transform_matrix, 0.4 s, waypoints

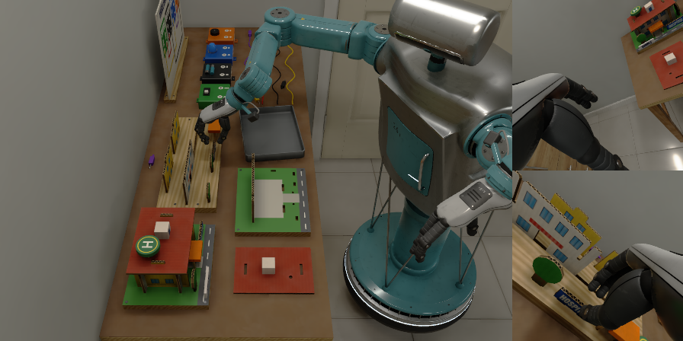R 628 -270 76, 7 -3 -100, 92 -39 8, 22, tips 15 28 124, 21 65 125, 5 66 126. L 411 390 292, 0 0 -100, -100 0 0, 96, tips 15 12 123, 21 -106 124, 4 -106 125. Base. Camera 915 749 981, -27 -66 -70, -92 38 -1
right matrix: 0.392 0.917 0.073 0.628 0.920 -0.390 -0.034 -0.270 -0.003 0.080 -0.997 0.076; gripper: 0.022; thumb: 0.015 0.028 0.124; index: 0.021 0.065 0.125; middle: 0.005 0.066 0.126
left matrix: 0.001 -1.000 0.001 0.411 -1.000 -0.001 0.000 0.390 0.000 -0.001 -1.000 0.292; gripper: 0.096; thumb: 0.015 0.012 0.123; index: 0.021 -0.106 0.124; middle: 0.004 -0.106 0.125
base: 0.000 0.000 0.000

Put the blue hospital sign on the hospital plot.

right matrix: 0.395 0.916 0.076 0.629 0.919 -0.393 -0.035 -0.271 -0.002 0.083 -0.997 0.043; gripper: 0.023
left matrix: 0.001 -1.000 0.000 0.412 -1.000 -0.001 0.000 0.390 0.000 0.000 -1.000 0.292
